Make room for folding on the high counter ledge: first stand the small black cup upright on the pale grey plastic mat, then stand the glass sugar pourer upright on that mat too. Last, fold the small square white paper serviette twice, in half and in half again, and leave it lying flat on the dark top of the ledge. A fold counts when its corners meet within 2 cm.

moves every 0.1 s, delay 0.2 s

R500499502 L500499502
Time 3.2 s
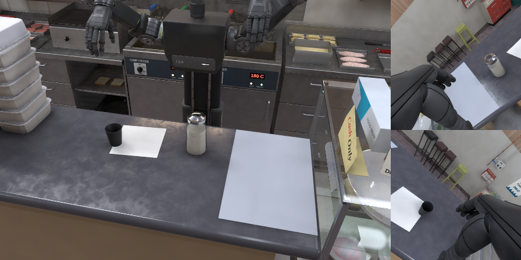C537 R433610501500600500477500403080t513490603i518589604m503589605r489590602l476588586e406593587 L543599491500600500522500597080t513510603i518411604m503411605r489410602l476412586e594583567

hold
Li501500500r500509501l500502501
Lm501500500r500536496l502520506
Li502500500m502500500r502554473l505545497
Lr502544457l506551473
Lr502520462l503532461
Ll502510471
Ll500500486
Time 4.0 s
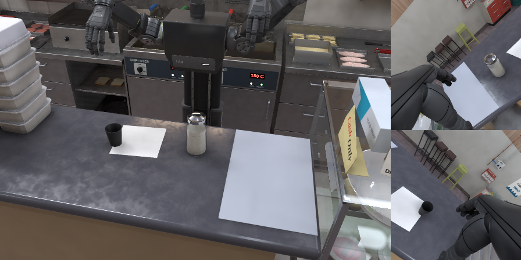C537 R433610501500600500477500403080t513490603i518589604m503589605r489590602l476588586e406593587 L543599491500600500522500597080t513510603i520411604m505411605r491467569l482465573e594583567

Lr500499496
L500500500499499500500r500500498l500500498
L499498495496497502500l500500499
L496495487490493505500r500500499
L492490477482488510500e502502499
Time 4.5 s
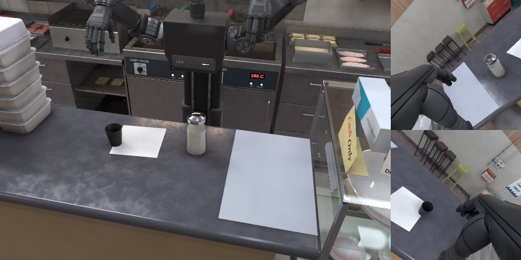C537 R433610501500600500477500403080t513490603i518589604m503589605r489590602l476588586e406593587 L543599490500600499521501598080t513511603i520411604m505411605r492467557l482468551e594583567

L487484469474486516500
R500500501 L479476466467488523500
L469469469463494530500e507504501
L457471478465503537500
L450492487475513542500e512511494
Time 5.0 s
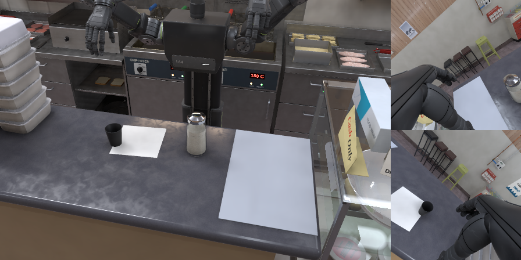C537 R433610501500600500477500403080t513490603i518589604m503589605r489590602l476588586e406593587 L536591477480591464501537593080t513511603i520411604m505411605r491467556l482468550e595583567

L449522497490522546500e514516489
L452549509505529546500e515519485
L457564524518534544500e515522484
L464568539526536540500e514522485
L473563549531535535500e513521487
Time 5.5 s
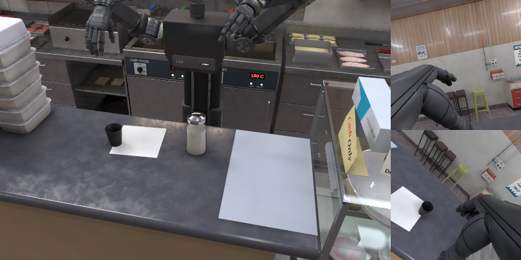C537 R433610501500600500477500403080t513490603i518589604m503589605r489590602l476588586e406593587 L517596474429560462495550587080t513511603i520411604m505411605r491467556l482468550e600589564

L480554553532532528500e510517489
L487544550530528521500
L492532540524522514500
L496519526516514509500
L498509514
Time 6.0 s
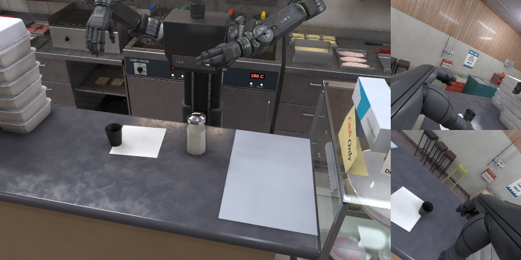C537 R433610501500600500477500403080t513490603i518589604m503589605r489590602l476588586e406593587 L506618495405525520524512596080t513511603i520411604m505411605r491467556l482468550e605596560

hold
hold
hold
hold
hold
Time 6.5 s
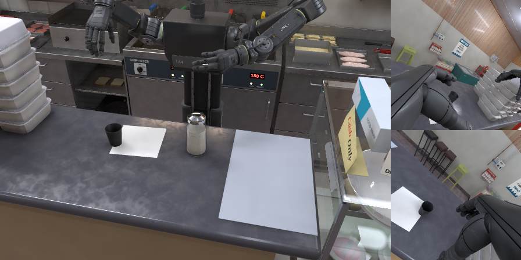C537 R433610501500600500477500403080t513490603i518589604m503589605r489590602l476588586e406593587 L506620498406520528530506595080t513511603i520411604m505411605r491467556l482468550e605596559

L500499502
L500499503
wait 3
L519503505501495502500
L538506508502489504500
L553508513502484506500
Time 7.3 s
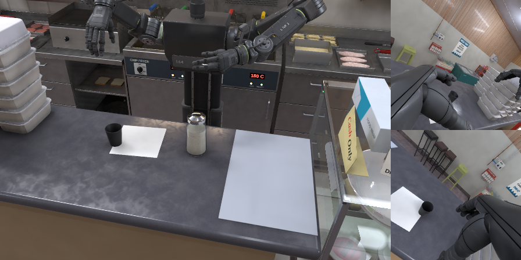C537 R433610501500600500477500403080t513490603i518589604m503589605r489590602l476588586e406593587 L507621499406520527529506596080t513511603i520411604m505411605r491467556l482468550e606597560

L559508516502483507500
L560509517502483507500
L557509517502483507500
L553510516503483507500
L550511517503484507500
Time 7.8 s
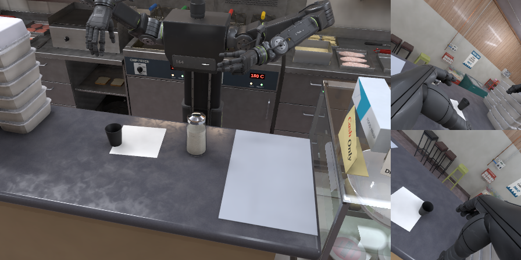C537 R434610501500600500478500403080t513490603i518589604m503589605r489590602l476588586e406593587 L528623502401511506507505600080t513511603i520411604m505411605r491467556l482468550e626615578

L550511517503484507500
L551510516502484507500
L539507512502488506500
L523504507501493503500
hold
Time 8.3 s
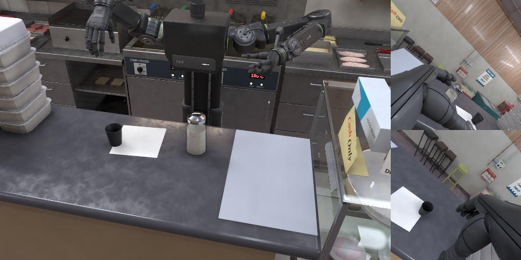C537 R433610501500600500477500403080t513490603i518589604m503589605r489590602l476588586e406593587 L551627507402501482482500598080t513511603i520411604m505411605r491467556l482468550e632627599

hold
hold
hold
hold
Le502507499
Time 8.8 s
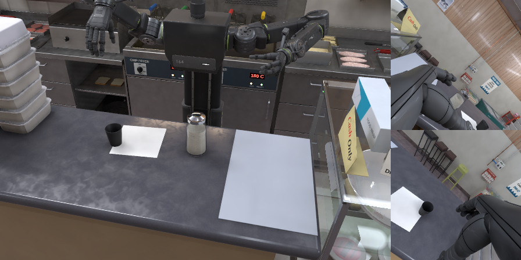C537 R433610501500600500478500403080t513490603i518589604m503589605r489590602l476588586e406593587 L553628507402500480480499598080t513511603i520411604m505411605r491467556l482468550e632627602

hold
Le502511498
hold
hold
hold
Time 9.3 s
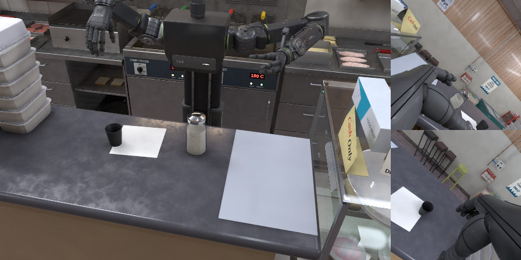C537 R433610501500600500477500403080t513490603i518589604m503589605r489590602l476588586e406593587 L553628507402500480480499598080t513511603i520411604m505411605r491467556l482468550e632630601

hold
hold
hold
hold
hold
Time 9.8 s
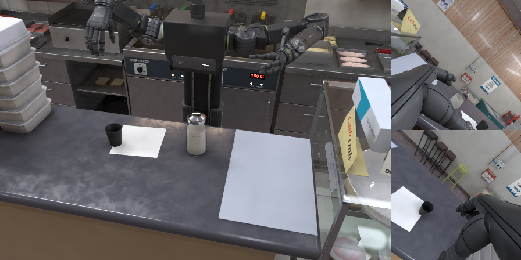C537 R433610501500600500477500403080t513490603i518589604m503589605r489590602l476588586e406594587 L553628507402500480480499598080t513511603i520411604m505411605r491467556l482468550e632630602

hold
Le500497500
Le499493500
Le498489501
Lt500498501i500505501m500502500e497485500
L492498499500500497500t500495501m500505500
L483497495501501493500t500496501
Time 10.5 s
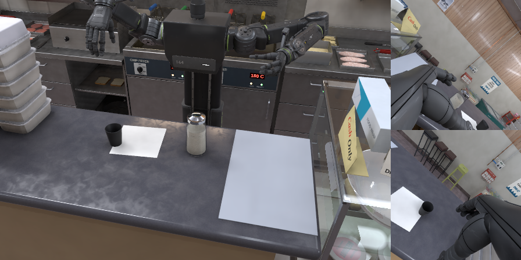C537 R433610501500600500477500403080t513490603i518589604m503589605r489590602l476588586e406594587 L553628507402500480480499598080t513510603i520412605m505411605r491467556l482468550e631627602

L471496490502501487500t500496501i500501500m500501500e504519462
L462495485503502483500t500499500m500501500
L456495483503502481500
L454496483504502480500i500499500
L452496484503501480500e476548406
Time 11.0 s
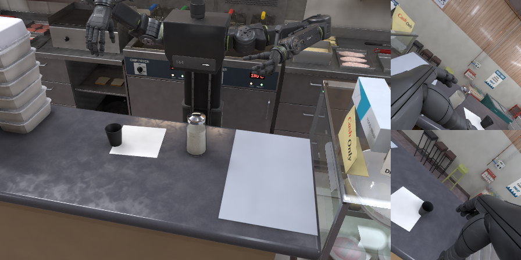C537 R433610501500600500477500403080t513490603i518589604m503589605r489590602l476588586e406594587 L542627503403518482482500598077t513505604i520416605m505415605r491467556l482468550e632633586

L450496484503501480500
L447496483503501480500e448532403
L443497482504502480500
L440497481503502480500e436492424
Re501499499 L439496479503502480500e440472440
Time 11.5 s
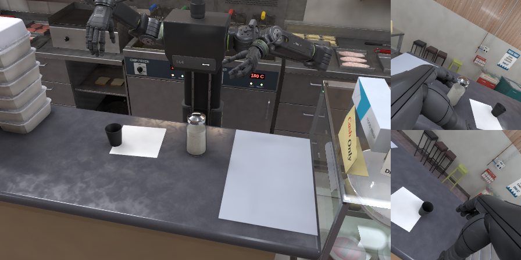C537 R433610501500600500477500403080t513490603i518589604m503589605r489590602l476588586e406594587 L523627495411544486484500599077t513505604i520415605m505415605r491467556l482468550e617649549

L440496479502502482500e446458455
L443497478502501484500e449452466
L443498478502500486500e451450475
L443499478501500489500e449451481
L443499476500500492500
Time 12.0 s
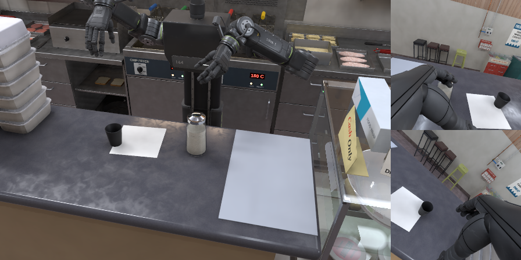C537 R433610501500600500477500403080t513490603i518589604m503589605r489590602l476588586e406593587 L501627487423563491488499599077t513506604i520415605m505415605r491467556l482468550e594635530

L444499475500499495500e445474484
L446505474
L449512475
L452522475499499500500
L454530476
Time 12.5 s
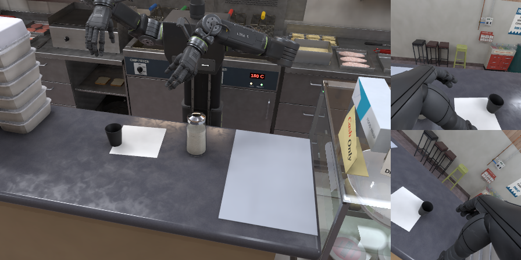C537 R433610501500600500477500403080t513490603i518589604m503589605r489590602l476588586e406593587 L477627478430571492488499599077t513506604i520415605m505415605r491467556l482468550e572624523

L456537477
L459542478e459518495
L464541481
L470536484
L477528487
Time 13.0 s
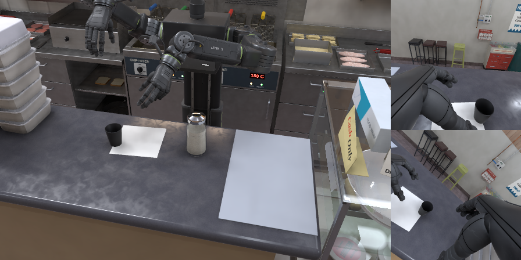C537 R433610501500600500477500403080t513490603i518589604m503589605r489590602l476588586e406593587 L458640469430571492488499599077t513506604i520415605m505415605r491467556l482468550e554630521

L484522489
L491513493
L497507496
hold
hold
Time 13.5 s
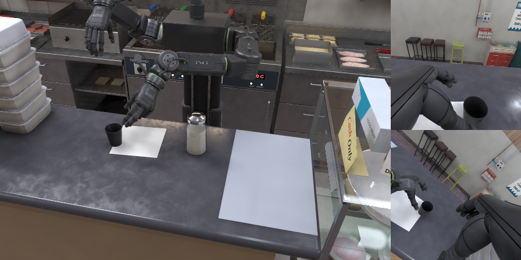C537 R433610501500600500477500403080t513490603i518589604m503589605r489590602l476588586e406594587 L449650464430571492488500599077t513506604i520415605m505415605r491467556l482468550e546634521

hold
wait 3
L503499500
hold
hold
hold
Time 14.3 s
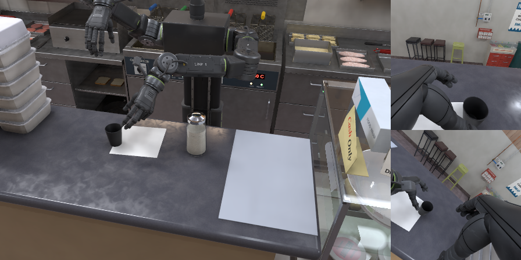C537 R433610501500600500477500403080t513490603i518589604m503589605r489590602l476588586e406594587 L449651464430571491488500599077t513506604i520415605m505415605r491467556l482468550e546634521

hold
L498504501
L495508501
L491514501
L488518501
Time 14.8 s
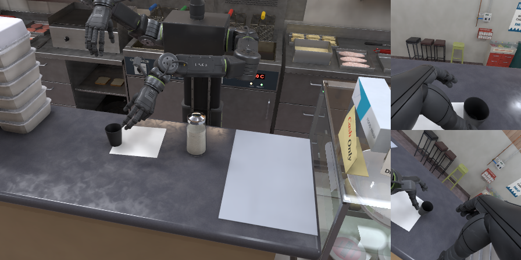C537 R433610501500600500477500403080t513490603i518589604m503589605r489590602l476588586e406594587 L448652464430571491488500599077t513506604i520415605m505415605r491467556l482468550e545635521

L486521500
L485521499
L486519499
L488517500
L491513500e488504503
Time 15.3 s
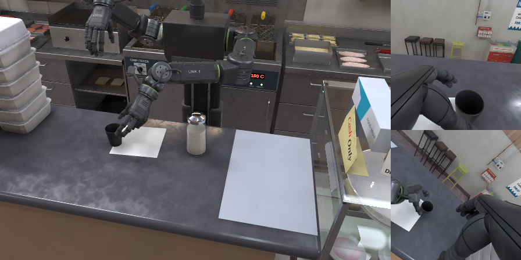C537 R433610501500600500477500403080t513490603i518589604m503589605r489590602l476588586e406594587 L442660463430571492488500599077t513506604i520415605m505415605r491467556l482468550e540639521

L494509500
L498505500
hold
hold
hold
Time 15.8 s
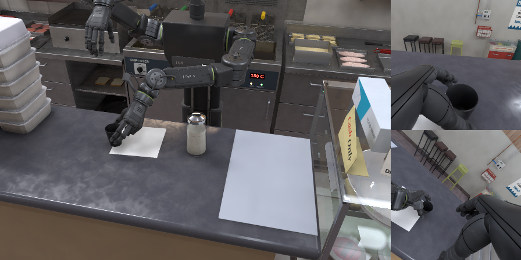C537 R433610501500600500477500403080t513490603i518589604m503589605r489590602l476588586e406593587 L440664462430571491488500599077t513506604i520415605m505415605r491467556l482468550e537640522

Lt500496500i500503500m500503500
Lt500494500i500505500m500505500
Lt500494500i500505500m500505500
Lt500495500i500505500m500505500
Lt500494500i500505500m500505500
Lt500494500i500505500m500505500
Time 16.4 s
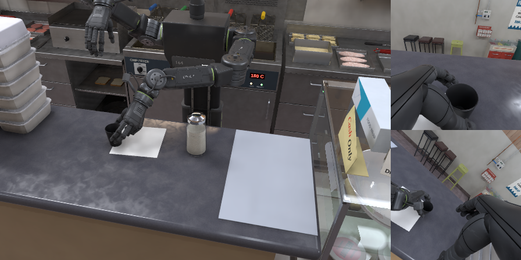C537 R433610501500600500477500403080t513490603i518589604m503589605r489590602l476588586e406593587 L440664462430571491488500599063t513498604i520422605m505422605r491467556l482468550e536640522

Lt500494500i500505500m500505500
Lt500495500i500505500m500505500
Lt500495500i500505500m500505500
Lt500495500i500505500m500505500
Lt500496500i500505500m500505500
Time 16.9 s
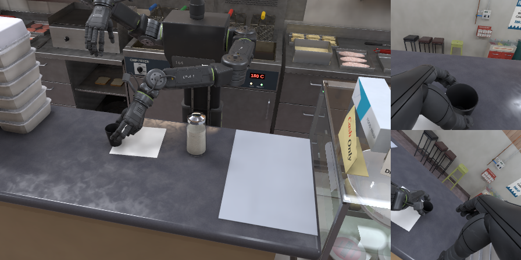C537 R433610501500600500477500403080t513490603i518589604m503589605r489590602l476588586e406593587 L440664462430571491488500599049t513491604i520429605m505429605r491467556l482468550e536640522

Lt500496500i500505500m500505500
Lt500501500i500499500m500505500
Li500499500m500502500
Lt500495500i500502500l501500499
Lt500489499i500505500m500503499r500500498l501499498
Lt500486498i500507499m500505498
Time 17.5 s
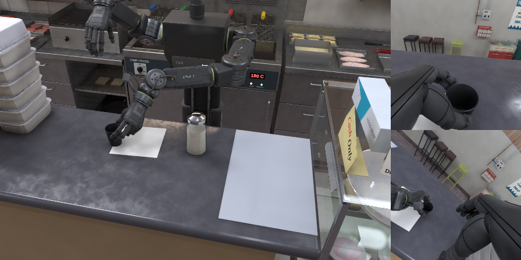C537 R433610501500600500477500403080t513490603i518589604m503589605r489590602l476588586e406593587 L440664462430571491488500599043t513489605i520432605m505434605r492467556l482468550e536640522

Lr500500497l501500498
Lt501487498i499507499m500507498l500500498
Lm500507499r500500498
Lr500500498l500500498
hold
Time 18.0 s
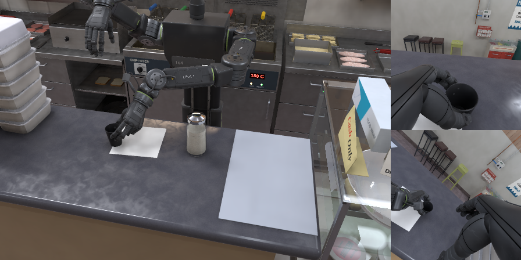C537 R433610501500600500477500403080t513490603i518589604m503589605r489590602l476588586e406593587 L440664462430571491488500599041t512488604i520433605m505434605r492467552l482467547e536640522

Lr500500498l501499498
L501499502
Lr500500498l500499498
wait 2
L502488502t502487499r500499499l500499499
L502475502
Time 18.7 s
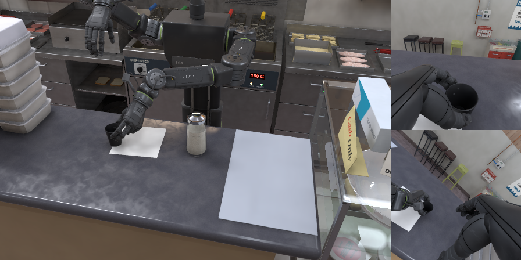C537 R433610501500600500477500403080t513490603i518589604m503589605r489590602l476588586e406593587 L439664463430571491488500599041t512488604i520433605m505435605r492467549l482466544e536640522

L504459501
L507449500
L514444498500499500500t501487498m500506499r500499499
L521443497500498500500e506472503
L529445495500497500500
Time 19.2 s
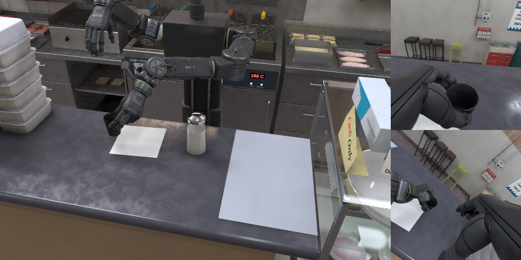C537 R433610501500600500477500403080t513490603i518589604m503589605r489590602l476588586e406593587 L441649462430571491487500599041t513488605i520433605m505435605r492466548l482465543e536634523

L536448493500496500500
L542452492500495500500
L546456490500494500500r499499499
L550463490500494500500e528483501
L552471490500493500500
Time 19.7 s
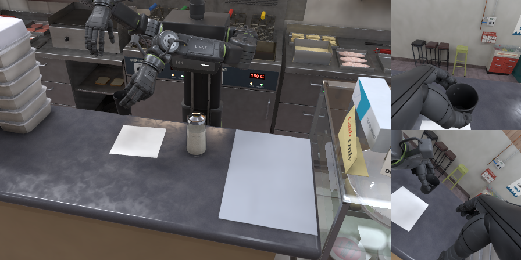C537 R433610501500600500477500403080t513490603i518589604m503589605r489590602l476588586e406593587 L455629458431571487482500598041t513488605i520433605m505435605r492465547l482465543e543624523

L555480488500492500500
L556487485500491500500
L558493482500491500500
L558496481500491500500e531501501
L558498480500491500500
